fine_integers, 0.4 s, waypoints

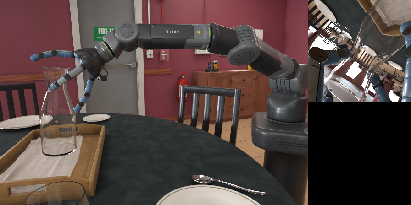R 677 565 276, 64 56 -53, -65 76 1, 48, tips 0 -32 146, 91 0 144, 0 31 146, -89 0 145. Camera 172 1019 347, 39 -90 -21, -92 -40 -2
67654,56542,27639,-7490,20299,4292,4758,0,-3232,14604,9141,24,14410,5,3126,14648,-8923,1,14475

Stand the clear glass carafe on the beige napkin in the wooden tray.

73105,52175,25204,-6600,20467,3813,3316,0,-582,13361,8927,-20,14508,-236,-769,12544,-8932,1,14468
